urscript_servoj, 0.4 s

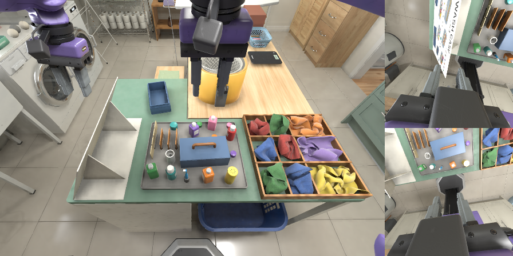R joints 141 22 79 91 95 123 -155, 388 -29 493, 0 1 -100, 0 -100 -1, 35. L joints 163 10 5 89 14 -102 37, 481 299 410, -15 11 -98, -1 -99 -11, 35. Torso joints 795. Base. Head 0 52. Camera 125 0 704, 62 0 -79, 0 -100 0
servoj([2.4690, 0.3803, 1.3871, 1.5817, 1.6578, 2.1462, -2.6970]) # right
rq_move(160) # right
servoj([2.8388, 0.1831, 0.0865, 1.5448, 0.2432, -1.7788, 0.6526]) # left
rq_move(160) # left
set_torso([0.795])
set_base([0.000, 0.000, 0.0000])
set_head([0.0013, 0.9072])

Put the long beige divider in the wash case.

servoj([2.4677, 0.3796, 1.3868, 1.5818, 1.6578, 2.1452, -2.6961]) # right
servoj([2.7098, 0.3601, 0.4543, 1.7130, -0.1021, -1.5072, 0.9567]) # left
set_base([0.000, 0.000, 0.0004])
